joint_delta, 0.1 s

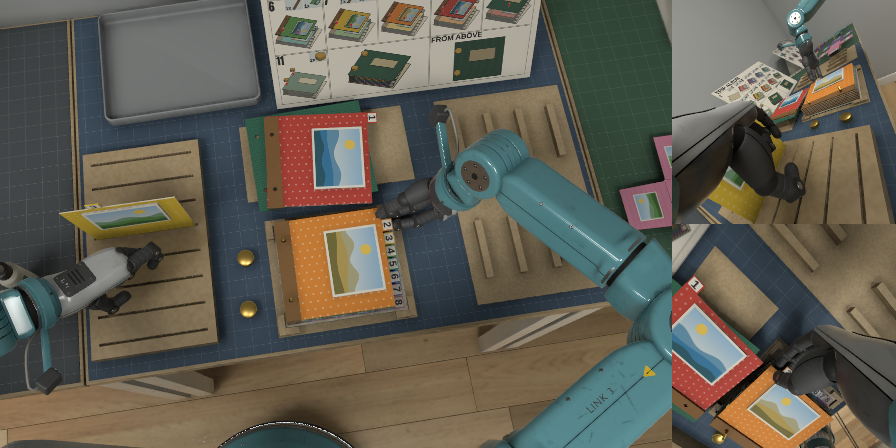R joints 102 68 -101 104 107 -67 119, 490 -255 52, -1 87 -50, 1 -50 -87, 9, tips 17 47 122, 21 71 125, 4 72 126. L joints 96 64 -100 136 49 -29 39, 432 92 82, 12 -32 -94, -57 75 -33, 27, tips 16 -18 107, 16 -77 107, 6 -43 74. Torso joints 206. Base. Camera 199 -143 979, 29 -4 -95, -14 -99 0

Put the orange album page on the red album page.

R508501505506503490508499t500500500i500500500m500500500 L500500500500500500500499t500501500i500500500m500500500
